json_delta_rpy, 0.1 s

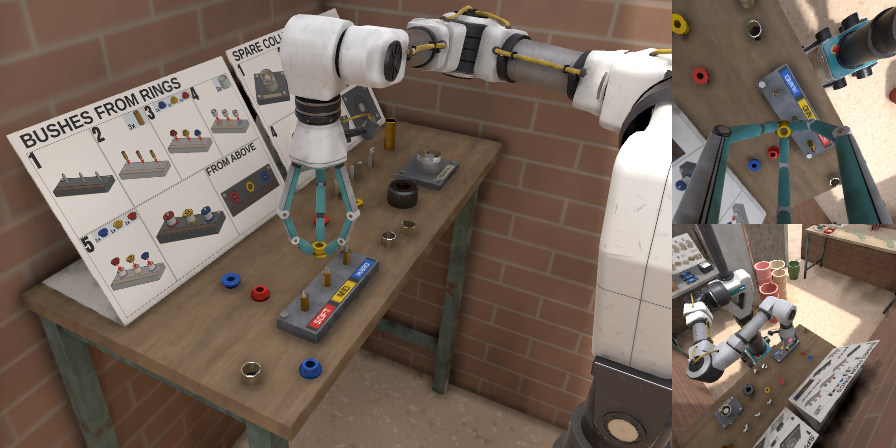R 456 58 84, 1 0 -100, -57 82 0, 18, tips 0 -16 200, 13 8 200, -13 8 200. Base. Camera 15 610 573, 50 -68 -54, -80 -60 0

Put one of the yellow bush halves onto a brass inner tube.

{"arm": {"position": {"x": -4.5, "y": 1.6, "z": -3.0}, "grip": 0.02}}
